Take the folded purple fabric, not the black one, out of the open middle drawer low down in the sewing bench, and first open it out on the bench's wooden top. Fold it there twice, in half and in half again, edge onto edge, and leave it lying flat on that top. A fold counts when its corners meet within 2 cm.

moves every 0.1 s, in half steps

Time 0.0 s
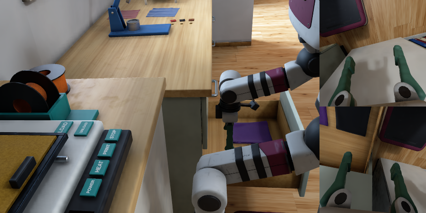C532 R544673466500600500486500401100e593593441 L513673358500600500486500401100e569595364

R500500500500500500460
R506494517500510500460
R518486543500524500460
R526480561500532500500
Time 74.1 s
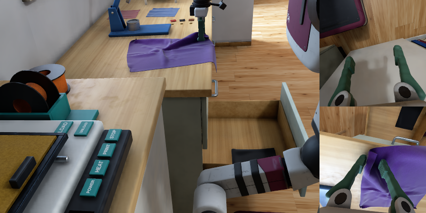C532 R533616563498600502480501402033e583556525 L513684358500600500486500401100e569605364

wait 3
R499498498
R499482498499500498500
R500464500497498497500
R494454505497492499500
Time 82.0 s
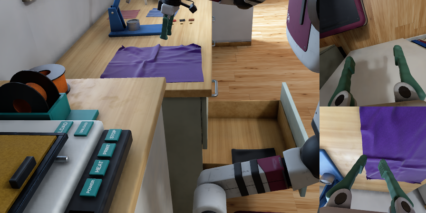C532 R499605547478597508467500406031e567565520 L513684358500600500486500401100e569605364

R603508490489500472500
R603508490490500474500
R595506491491500476500
R558504493494500483500
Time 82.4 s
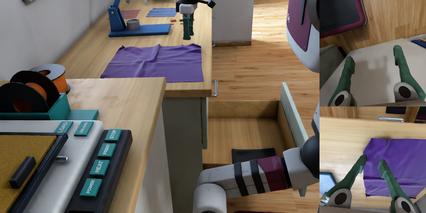C532 R520607545497600502467500406031e582556525 L513684358500600500486500401100e569605364

R521502497
hold
R500500500
R501500497499502498500
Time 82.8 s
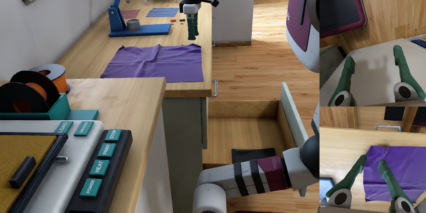C532 R523607544500600501467500406031e583555525 L513684358500600500486500401100e569605364

R499510489500514500500
R495522480502524499500
R494526477502528499500
R492526477502528499500
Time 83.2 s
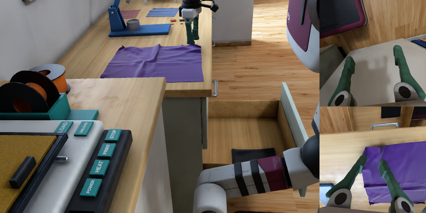C532 R522611541500600501453501412031e582560523 L513684358500600500486500401100e569605364

R495526480500524500500
R496526482500518500500
R498526490502512499500
R498524496
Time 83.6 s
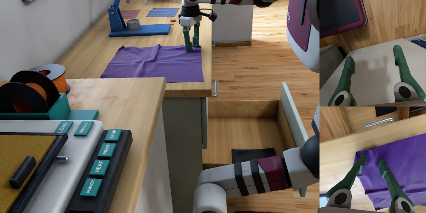C532 R521617537501600502441502419031e580568520 L513684358500600500486500401100e569605364

R500514500
hold
hold
hold
R505504506500500500540
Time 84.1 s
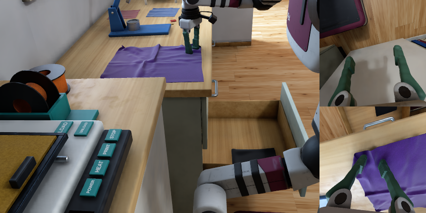C532 R521618537501600502440502420031e580569519 L513684358500600500486500401100e569605364

R510504513500500500540
R512504516499500498540
R512504516499500498540
R512504516500500500540
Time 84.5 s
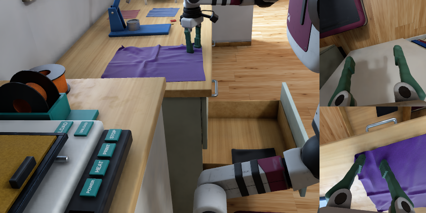C532 R523618540501600501440502420041e582567521 L513684358500600500486500401100e569605364

R511504515502500499537
R507504510
hold
hold
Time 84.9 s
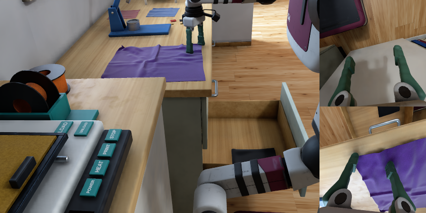C532 R524618542501600502440502420076e583565521 L513684358500600500486500401100e569605364

R500502500
R502492499
R502478499
R500462500
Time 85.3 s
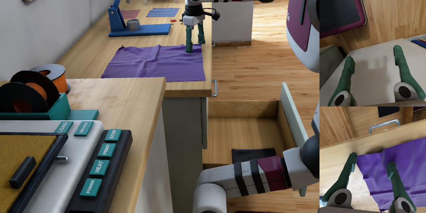C532 R524616542501600502440502420078e583563522 L513684358500600500486500401100e569605364

R500454500
R500468500
hold
hold
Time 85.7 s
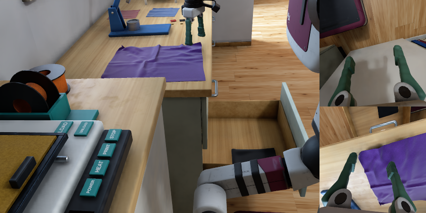C532 R524610542501600502440503420078e584557525 L513684358500600500486500401100e569605364

R500500500
hold
hold
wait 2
R500496500 L500496500
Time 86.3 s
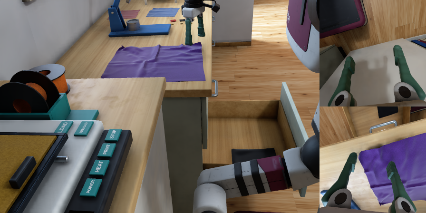C532 R524610542501600502440502420078e584557525 L513684358500600500486500401100e569605364

R500484500e500484500 L500484500e500484500
R500468500e500466500 L500468500e499466498
R502454499e501454502 L499454498e500458500
R502450499e502448504 L499450498e503458501
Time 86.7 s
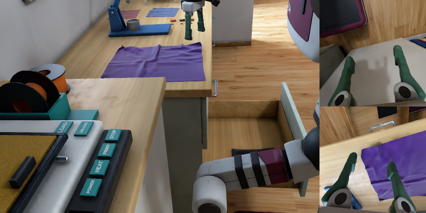C532 R524603542501600502440502420078e584550525 L513677358500600500486500401100e569599364

R500454500e501454502 L500454500e503458501
R500458500e500458500 L500458500e500458500
R500458500e500458500 L500458500e500458500
R500464500e499464498 L500464500e497460499
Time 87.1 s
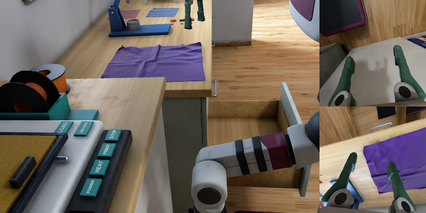C532 R525594542501600502440502420078e584540525 L513668358500600500486500401100e569590364

R499478498e498480496 L502478499e497466497
hold
hold
hold
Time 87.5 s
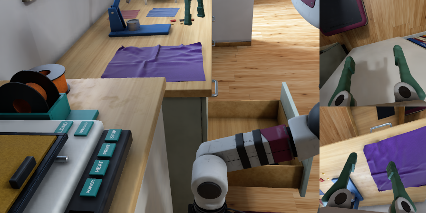C532 R524591542501600502440502420078e584537525 L513665358500600500486500401100e569586363

hold
L500500500
R502506504500494500460
R506524513498480501460
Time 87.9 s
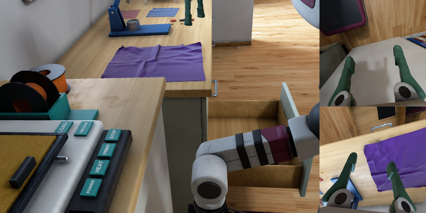C532 R525592542501600502444502417078e584538524 L513665358500600500486500401100e569586363

R507538519497468499460
R507542521498466501460
R507540521498466501461
R509540520500466500500
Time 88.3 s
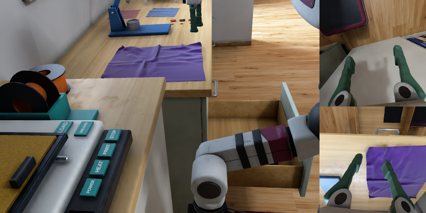C532 R526600546501600500464500407053e583544522 L513665358500600500486500401100e569586363

R507540521503468501500
R508540523503470501500
R507542519502476499500
R503548512501482502500
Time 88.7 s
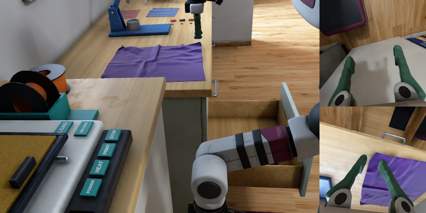C532 R528609551501600500485500401031e581550519 L513665358500600500486500401100e569586363

R503548505501488502500
R501544502500494500500
R499530498
R499514498
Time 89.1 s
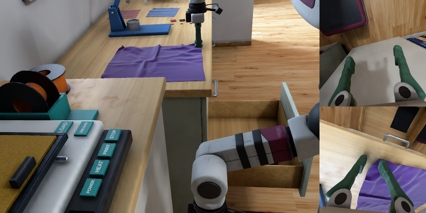C532 R528618552500600500491500400031e578556516 L513665358500600500486500401100e569586363

hold
hold
hold
hold
R500504496500500500469
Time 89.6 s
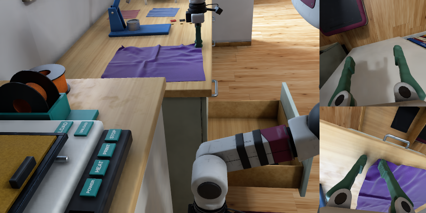C532 R528618551500600500491500400031e578556516 L513665358500600500486500401100e569586363

R500504491
R499504487
R499504487
R498504490
